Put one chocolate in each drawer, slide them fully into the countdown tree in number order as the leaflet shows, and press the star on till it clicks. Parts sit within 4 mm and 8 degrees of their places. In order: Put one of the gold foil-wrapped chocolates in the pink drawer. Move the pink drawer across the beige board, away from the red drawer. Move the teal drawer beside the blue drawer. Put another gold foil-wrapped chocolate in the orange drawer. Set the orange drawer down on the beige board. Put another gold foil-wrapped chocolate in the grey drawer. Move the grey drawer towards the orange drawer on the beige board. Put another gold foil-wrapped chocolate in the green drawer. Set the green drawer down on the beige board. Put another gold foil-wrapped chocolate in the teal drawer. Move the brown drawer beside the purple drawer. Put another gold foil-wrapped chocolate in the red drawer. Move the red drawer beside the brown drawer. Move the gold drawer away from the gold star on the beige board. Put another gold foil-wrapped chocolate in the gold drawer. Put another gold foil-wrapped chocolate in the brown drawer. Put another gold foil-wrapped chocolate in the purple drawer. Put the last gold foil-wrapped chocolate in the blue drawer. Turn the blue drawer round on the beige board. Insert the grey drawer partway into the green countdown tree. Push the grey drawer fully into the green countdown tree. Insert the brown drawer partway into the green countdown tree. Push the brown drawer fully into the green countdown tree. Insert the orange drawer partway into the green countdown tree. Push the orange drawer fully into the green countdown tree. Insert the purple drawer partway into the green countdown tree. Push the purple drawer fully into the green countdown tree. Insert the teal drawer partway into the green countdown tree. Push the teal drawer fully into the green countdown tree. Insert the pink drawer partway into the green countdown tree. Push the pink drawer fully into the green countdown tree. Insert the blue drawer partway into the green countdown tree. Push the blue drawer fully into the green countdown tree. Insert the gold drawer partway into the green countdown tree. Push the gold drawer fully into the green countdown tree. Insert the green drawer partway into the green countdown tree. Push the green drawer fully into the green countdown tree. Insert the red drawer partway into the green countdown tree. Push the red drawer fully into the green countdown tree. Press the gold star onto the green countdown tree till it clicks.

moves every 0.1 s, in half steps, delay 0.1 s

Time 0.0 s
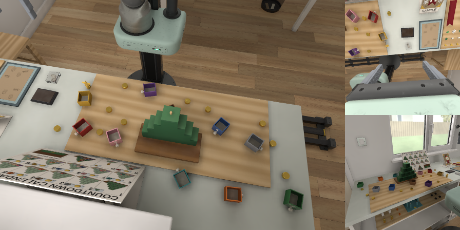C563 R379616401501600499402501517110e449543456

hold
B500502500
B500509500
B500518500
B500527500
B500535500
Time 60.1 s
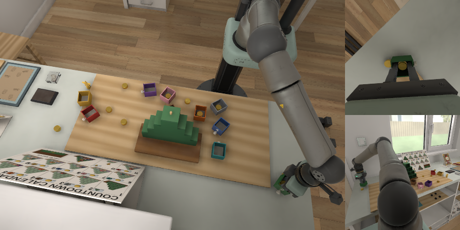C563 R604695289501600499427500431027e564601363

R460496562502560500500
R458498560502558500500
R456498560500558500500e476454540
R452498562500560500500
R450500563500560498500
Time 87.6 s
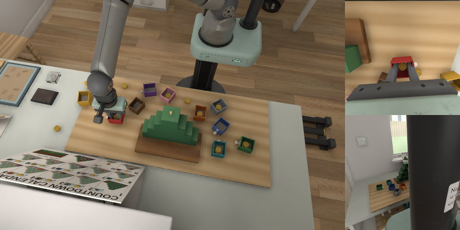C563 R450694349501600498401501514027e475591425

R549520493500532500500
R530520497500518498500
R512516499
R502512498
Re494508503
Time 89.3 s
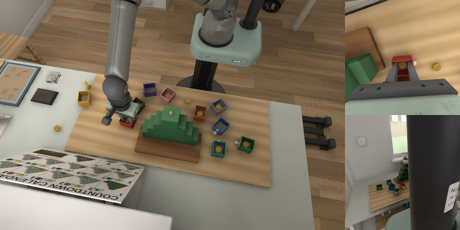C563 R460695347501600498406501534027e480586422

R498478498
hold
hold
hold
hold
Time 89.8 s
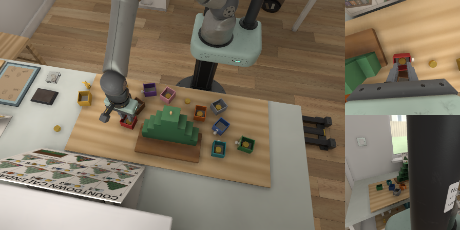C563 R459690347501600498406501534024e481583422

hold
R481494512500494500536
R455490524500488500500
R430494535500482500500e475518534
R413500542500474500500e466530539
R403502549500468500500e466534539
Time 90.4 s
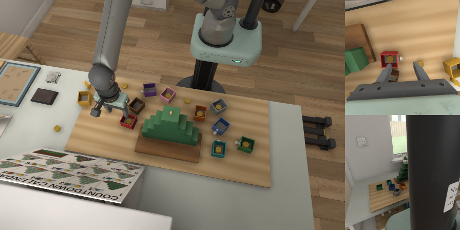C563 R448688353501600498403501523060e478585427

R403500551500466500500e470536535
R405496551500468500500e473536533
R407494551500472502500e475534530
R413494548502480502500e480532522
R421496542502490500500
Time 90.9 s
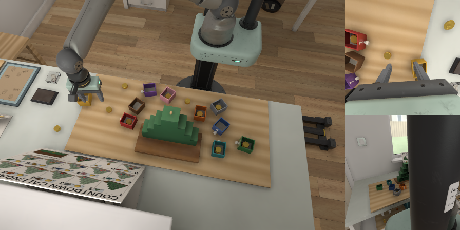C563 R421688368501600498400501494060e470595437

R441504530500496500500
R462512522
R483510510
hold
hold
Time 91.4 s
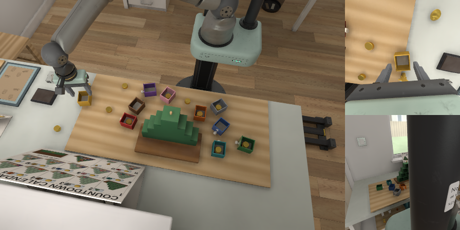C563 R410689374502600499400501491060e466602439

hold
hold
hold
R500498500
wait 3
R502518500
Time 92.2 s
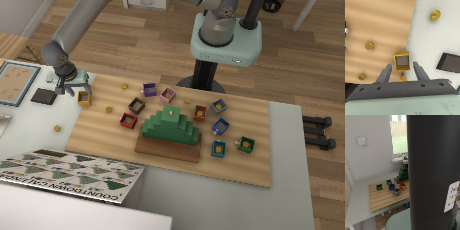C563 R410689374501600499400501491060e466602439

R502534500
R500536500
R500528500
R500516500
hold
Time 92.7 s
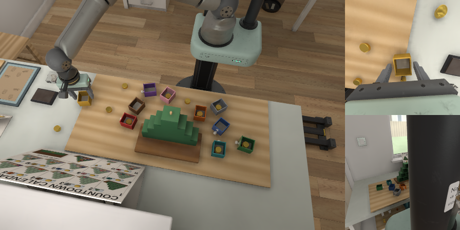C563 R410696374501600499400501491060e465605438

hold
R500500500500500500483
hold
hold
hold
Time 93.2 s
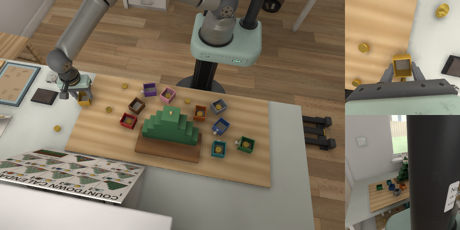C563 R410696374501600499400501491046e465605438

R502496496
R510484485500504500500
R519474470500510502500
R533480449500522500500
R543496436500534500500e512494459
R536510445500530500500e508504465
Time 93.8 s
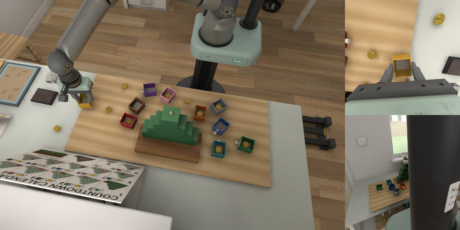C563 R415692367501600499400501500046e467602434

R523518466500520500500
R510518485
R503514494
R500508500
hold
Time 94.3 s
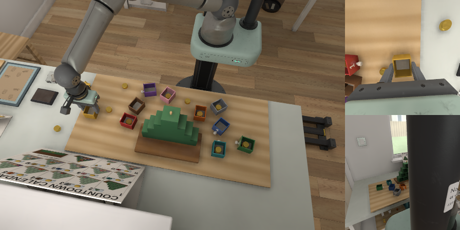C563 R420696358501600499401501517046e468603428

hold
R500500500500500500514
hold
hold
hold
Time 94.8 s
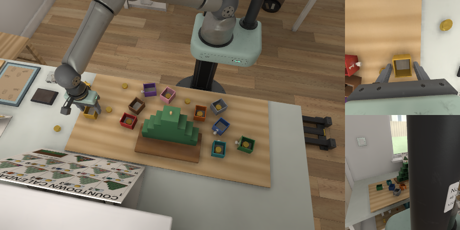C563 R420696358501600499401501517060e468604428

R500492500
R500478502
R500468502
R500466500
R500474498
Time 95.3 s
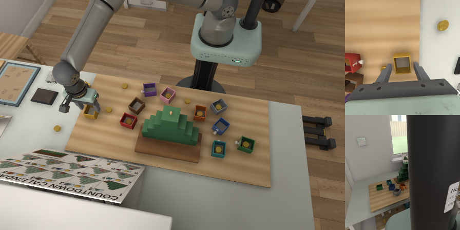C563 R420691359500600499401501516060e469600428

R500488500
hold
hold
R502500516
R505500531
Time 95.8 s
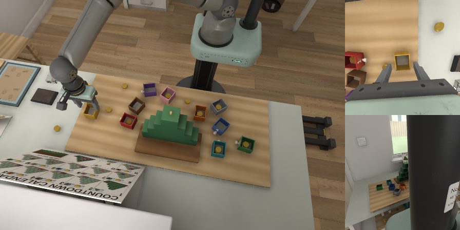C563 R420689359501600499401501516060e470599429

R505498535
R505502529
R504502517
R501500506
R500500500
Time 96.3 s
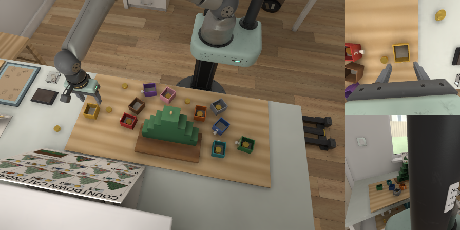C563 R421689366500600499401501517060e470595434

hold
hold
B500496500
B500488500
B500477500
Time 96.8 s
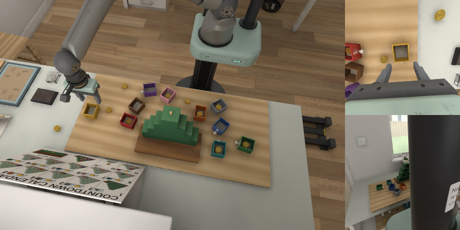C563 R420689366500600499401501517060e470595434

B500468500
B500460500
B501453500
B501447500
B500442500
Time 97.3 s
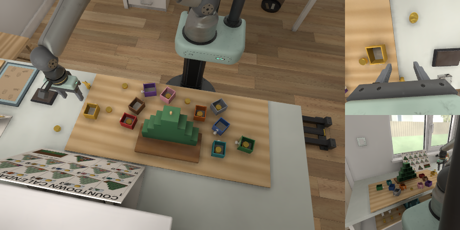C563 R399689369500600499401501517060e451595437

B500438500
B500435500
B500433499
B501433499
B501434500
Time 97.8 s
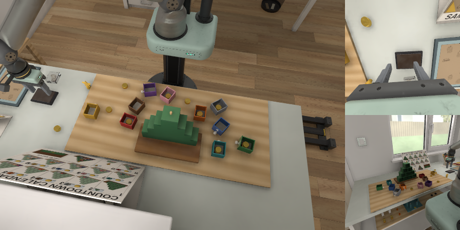C563 R364689376501600499401501517060e417595444

B500436500
B500439500
B500444500
B500450500
B501456500
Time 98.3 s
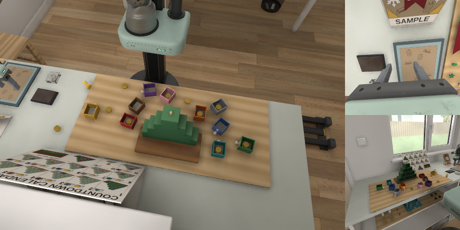C563 R330689382501600499401501517060e382595450

B501463500
B500472500
B500481500
B500490500
hold
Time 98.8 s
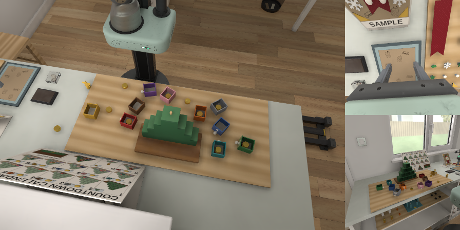C563 R314689384501600499401501517060e364595453

hold
hold
hold
hold
R524498504500500500484
R551496511500498500500
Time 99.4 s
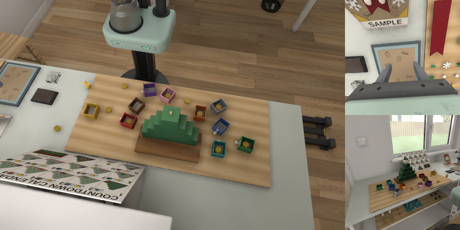C563 R314689384501600499401501517060e363595453

R579498518500492500500
R599506520500482500500
R607510512500468500500e524458522
R608512501500456498500e517472514
R605512478500446498500e513484493
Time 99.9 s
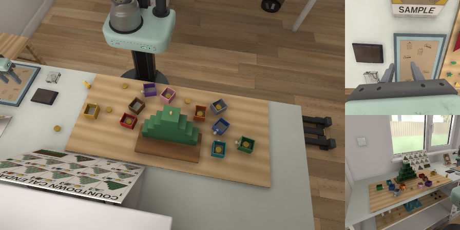C563 R340690388500600499400500498044e370581459

R601508454500440500500e509496473
R591506436500438500500
R580504423500436498500
R573504413502436498500
R567504408500436500500
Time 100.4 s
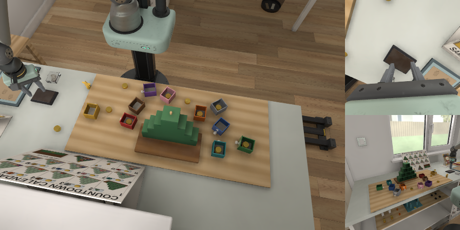C563 R363692375501600499415501448044e372582450

R563504406500438500500e499540432
R561504407500442500500e501546428
R557508413500450500500
R550510422498460500500
R538516441498472500500
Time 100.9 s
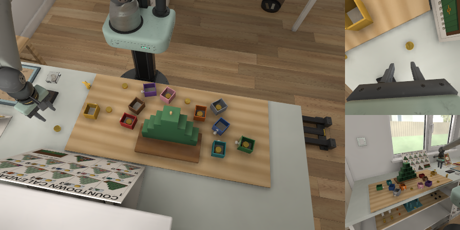C563 R382694348502600501460501408044e373595427

R524518464500484500500
R510512483500494500500
hold
hold
hold
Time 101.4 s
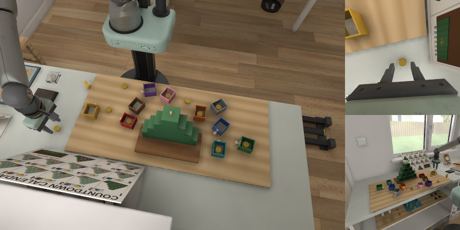C563 R386697341502600501470501404044e375599422

hold
R500514500
R502528500
R502528498
R500518500
R498510500
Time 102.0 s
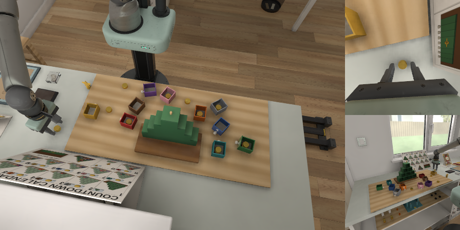C563 R387701341502600501470501405044e375601420

hold
R500500500
hold
R500500500498500500474
hold
hold
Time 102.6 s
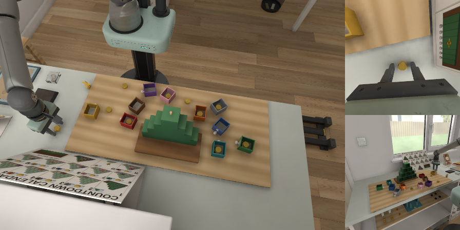C563 R387702341502600500470500405024e374601421

hold
R502496502
R513478507e501488508
R529460515e505472515
R552454527500498502500e512454519
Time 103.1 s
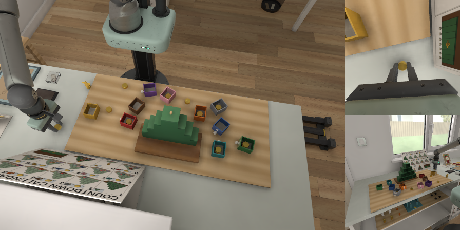C563 R390698343502600500470500405023e375598423

R573454537498494502500
R584458542492490501500
R586464545490488501500
R582474542490488501500
R575486535490488501500e523462516
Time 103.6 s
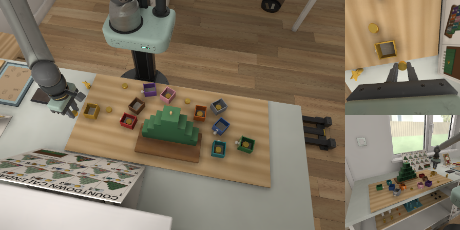C563 R412687354499600492479492403023e382581430

R554504525492492501500
R531516515496496500500
R513514507
R504506502500498500500
hold
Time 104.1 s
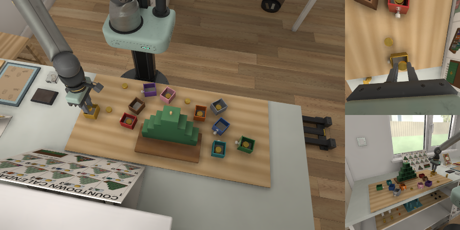C563 R420689358499599488484488402023e384578430

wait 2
R500502498
R500506498
R500510502
R499510506
R501508506
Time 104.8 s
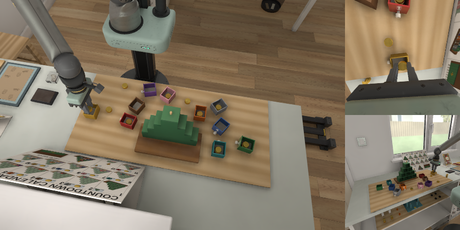C563 R420691358499599488484488402023e384579429

R501508506
R501508506
R501508506
R501508506
R499508506
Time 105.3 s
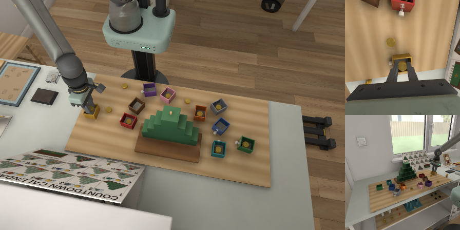C563 R420693360499599488484488402023e384579429

R500510504506500499500
R500510502510500499500
R500510500512500499500
R500510500512500497500
R500512500512500497500
